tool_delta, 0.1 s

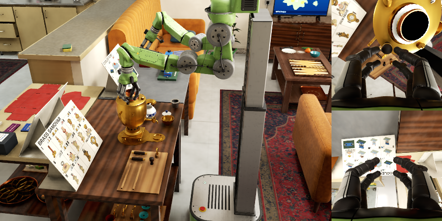R -165 760 2202, -51 85 11, -20 0 -98, 30, tips 18 -23 147, 18 23 147, -18 23 147, -18 -23 146. L -208 813 1595, -1 100 1, 81 1 58, 30, tips 19 23 146, 18 -23 147, -18 -23 146, -18 22 147. Base. Camera 1111, -1 49 87, 100 2 0

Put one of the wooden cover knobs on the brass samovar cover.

R500500500500500500499t500501500i500500500m500501500r500500500 L502509500501499448500t500500500i500499500m500500500r500500500 B500500500
